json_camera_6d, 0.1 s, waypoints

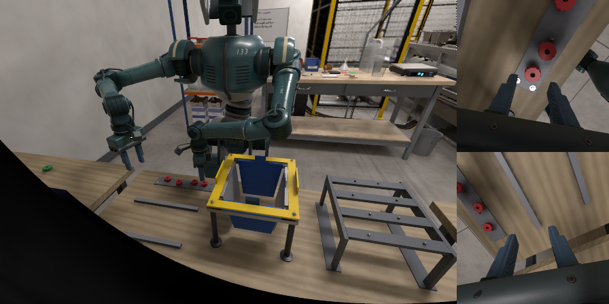R -330 39 736, 4 86 51, -47 47 -75, 44. L -111 97 897, 3 86 51, -3 -51 86, 44. Base. Camera 613, -4 -86 -52
{"right": {"position": [-0.330, 0.039, 0.736], "rotation": [0.880, 0.213, -0.424, -0.473, 0.468, -0.747], "gripper": 0.044}, "left": {"position": [-0.111, 0.097, 0.897], "rotation": [-0.999, 0.046, -0.013, -0.035, -0.513, 0.858], "gripper": 0.044}, "base": [0.000, 0.000, 0.000]}

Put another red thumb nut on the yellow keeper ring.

{"right": {"position": [-0.330, 0.039, 0.736], "rotation": [0.879, 0.218, -0.425, -0.476, 0.467, -0.745], "gripper": 0.044}, "left": {"position": [-0.109, 0.128, 0.916], "rotation": [-0.999, 0.047, -0.013, -0.035, -0.513, 0.858], "gripper": 0.043}, "base": [0.000, 0.000, 0.000]}
